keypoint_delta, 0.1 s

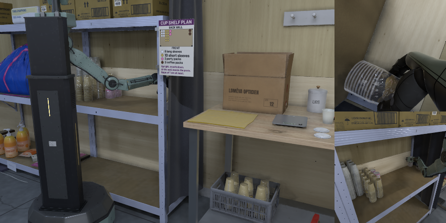R 102 371 2381, 93 35 13, -13 -1 99, 73, tips 20 11 149, 27 104 150, 5 103 150, -16 100 146. Base. Camera 1326, 0 23 97, 100 1 0

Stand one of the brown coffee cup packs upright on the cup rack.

R507510502502492519502498488t499541492i499476498m500486498r500495499 B500500500
